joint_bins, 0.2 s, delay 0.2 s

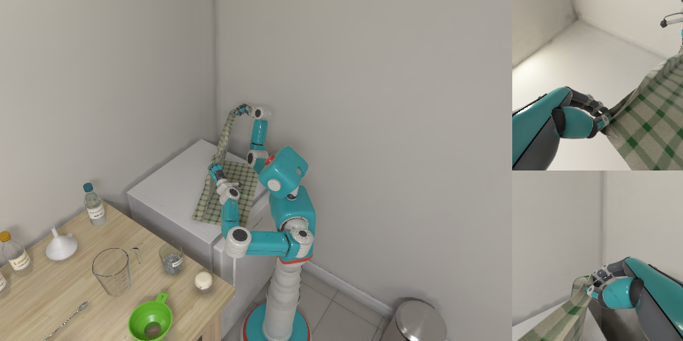R joints 46 68 65 83 16 -92 36, 161 -592 328, 80 -25 -54, -19 -97 16, 0, tips 10 28 81, 14 39 82, 3 38 82, -9 34 81, -18 35 72. L joints 104 7 -87 103 -19 -29 115, 303 -212 326, 31 -87 -38, -12 36 -93, 0, tips 12 -27 81, 14 -37 83, 3 -35 82, -9 -31 81, -18 -33 72. Torso joints 356. Camera 400 939 1322, -17 -73 -66, -98 18 5

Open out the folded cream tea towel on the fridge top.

121 129 159 128 124 104 91 0 128 128 128 128 128 128 128 128 128 128 128 128 128 128 128 119 138 123 144 123 145 125 0 128 128 128 128 128 128 128 128 128 128 128 128 128 128 128 128
